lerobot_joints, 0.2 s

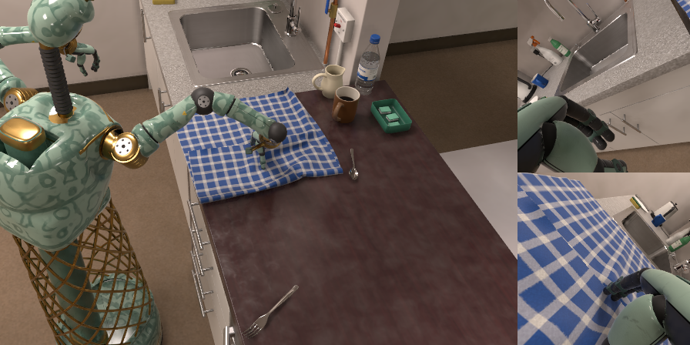R joints 123 26 -59 69 -106 87 52, 376 -410 11, 2 2 -100, 71 71 3, 81, tips 14 -14 102, 18 89 104, 3 92 105. L joints 147 70 64 134 93 75 -126, 344 190 103, 0 0 -100, -98 17 0, 22, tips 13 -22 105, 18 -57 106, 4 -57 106. Torso joints 683. Camera -709 -927 1173, 63 30 -72, 48 -88 5
{"right_j1.pos": 123.1, "right_j2.pos": 25.5, "right_j3.pos": -58.9, "right_j4.pos": 69.3, "right_j5.pos": -106.0, "right_j6.pos": 87.0, "right_j7.pos": 52.0, "right_grip.pos": 100, "right_thumb_x.pos": 13.5, "right_thumb_y.pos": -13.9, "right_thumb_z.pos": 102.0, "right_index_x.pos": 18.2, "right_index_y.pos": 88.8, "right_index_z.pos": 104.3, "right_middle_x.pos": 3.4, "right_middle_y.pos": 92.0, "right_middle_z.pos": 104.9, "left_j1.pos": 147.1, "left_j2.pos": 69.5, "left_j3.pos": 63.8, "left_j4.pos": 133.5, "left_j5.pos": 92.9, "left_j6.pos": 74.9, "left_j7.pos": -126.3, "left_grip.pos": 28, "left_thumb_x.pos": 12.6, "left_thumb_y.pos": -22.2, "left_thumb_z.pos": 104.8, "left_index_x.pos": 17.6, "left_index_y.pos": -57.0, "left_index_z.pos": 105.8, "left_middle_x.pos": 3.8, "left_middle_y.pos": -57.2, "left_middle_z.pos": 105.7, "t1.pos": 682.7}

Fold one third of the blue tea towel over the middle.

{"right_j1.pos": 122.9, "right_j2.pos": 25.2, "right_j3.pos": -58.7, "right_j4.pos": 69.3, "right_j5.pos": -105.8, "right_j6.pos": 86.8, "right_j7.pos": 52.3, "right_grip.pos": 100, "right_thumb_x.pos": 13.6, "right_thumb_y.pos": -15.8, "right_thumb_z.pos": 101.2, "right_index_x.pos": 18.1, "right_index_y.pos": 88.7, "right_index_z.pos": 104.3, "right_middle_x.pos": 3.4, "right_middle_y.pos": 95.7, "right_middle_z.pos": 104.2, "left_j1.pos": 147.1, "left_j2.pos": 69.5, "left_j3.pos": 63.8, "left_j4.pos": 133.5, "left_j5.pos": 92.9, "left_j6.pos": 74.9, "left_j7.pos": -126.3, "left_grip.pos": 28, "left_thumb_x.pos": 12.4, "left_thumb_y.pos": -22.3, "left_thumb_z.pos": 104.9, "left_index_x.pos": 17.6, "left_index_y.pos": -56.9, "left_index_z.pos": 105.8, "left_middle_x.pos": 3.9, "left_middle_y.pos": -56.6, "left_middle_z.pos": 105.1, "t1.pos": 682.6}
